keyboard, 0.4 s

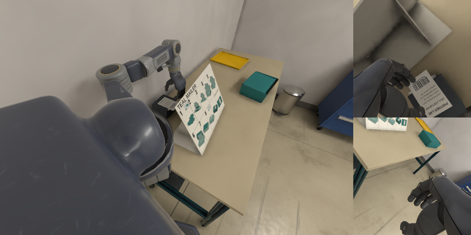R 386 473 -102, 2 99 12, 14 -12 98, 39, tips 15 20 125, 21 74 125, 4 74 125, -12 75 122, -27 77 109. L -31 482 628, -39 88 27, -73 -48 49, 50, tips 15 -15 124, 21 -79 126, 4 -79 125, -12 -80 122, -27 -82 109. Base. Head 58 47. Camera 1497, 0 73 68, 100 0 0

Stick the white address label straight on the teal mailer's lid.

L> d18 f36 s5 i3 q2 j4 x1
